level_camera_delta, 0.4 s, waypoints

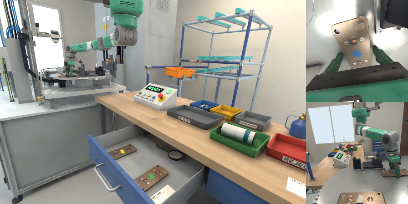R -749 173 1351, -12 99 -12, 67 0 -74, 91. Camera 528, 1 28 96, 100 -5 0

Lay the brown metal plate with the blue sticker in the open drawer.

R500501500500500500476
